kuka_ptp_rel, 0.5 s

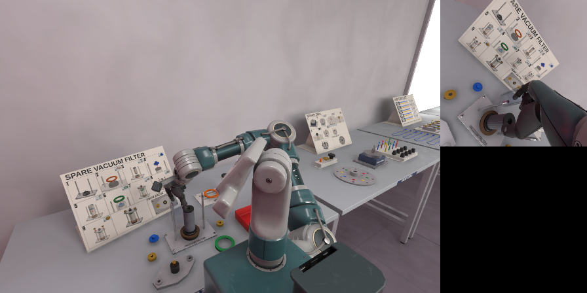R joints 128 22 -99 113 86 -81 75, 462 47 173, 4 -17 -99, 97 24 0, 38, tips 15 10 125, 16 83 126, 7 43 74, -10 40 66, -21 39 60. Torso joints 563. Base. Camera -204 253 657, 80 -47 -37, -51 -86 -2

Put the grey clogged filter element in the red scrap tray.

PTP_REL {A1 -2.77, A2 5.37, A3 -2.24, A4 5.98, A5 -5.00, A6 1.98, A7 0.76}
GRIP(38.8)
